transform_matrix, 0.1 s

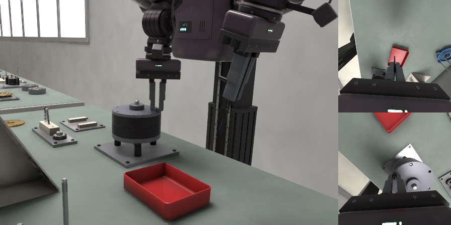R 376 127 136, -1 0 -100, 82 -57 0, 9. L 459 428 222, 4 -26 -97, 99 14 0, 5. Base. Camera 855 725 293, -64 -74 -22, -76 65 4
right matrix: 0.573 0.820 -0.007 0.376 0.820 -0.573 -0.004 0.127 -0.007 -0.003 -1.000 0.136; gripper: 0.009
left matrix: -0.139 0.990 0.036 0.459 0.956 0.144 -0.257 0.428 -0.260 -0.001 -0.966 0.222; gripper: 0.005
base: 0.000 0.000 0.000

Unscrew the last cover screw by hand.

right matrix: 0.573 0.820 0.002 0.377 0.820 -0.573 -0.003 0.126 -0.001 0.003 -1.000 0.137; gripper: 0.006
left matrix: -0.139 0.990 0.036 0.459 0.956 0.144 -0.257 0.428 -0.259 -0.002 -0.966 0.222; gripper: 0.000
